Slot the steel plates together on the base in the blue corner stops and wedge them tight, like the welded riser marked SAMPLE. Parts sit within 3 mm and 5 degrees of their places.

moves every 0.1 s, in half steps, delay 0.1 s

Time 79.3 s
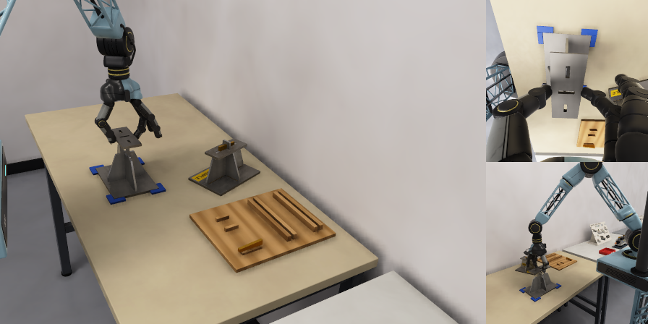C528 R420659580504600494586500551052t500461675i530595676m500535678r470594677e398504509

hold
hold
hold
hold
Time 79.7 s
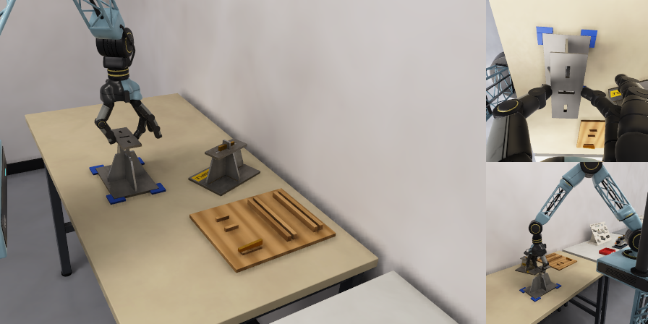C528 R420659580504600495586499551052t500461675i530595676m500535678r470594677e398504509

hold
R499502498
R500506496503500501500
R500510494
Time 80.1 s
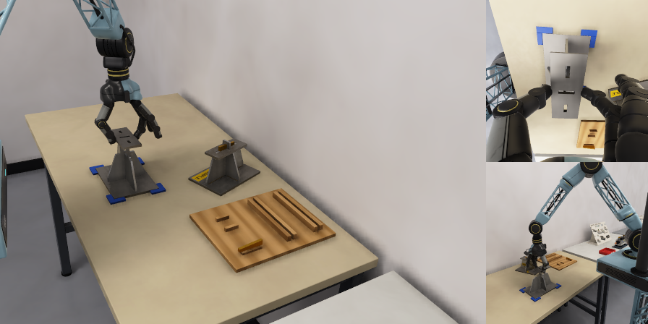C528 R420660580504600495586499551052t500461675i530595676m500535678r470594677e398504509

R500508496503498501500
R499506498
R500504500501500502500
R498502501
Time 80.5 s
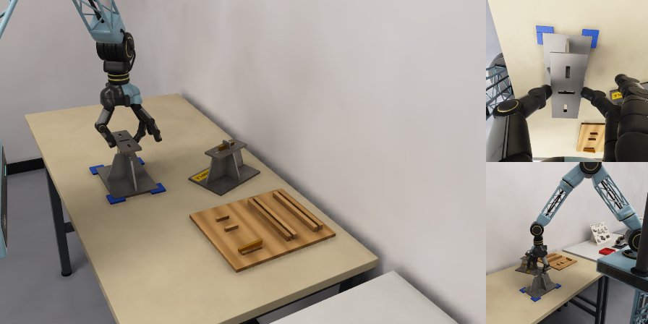C528 R420662579504600496585499552052t500461675i530595676m500535678r470594677e399505509

R499500503
R497500503
R497502503
R500502500
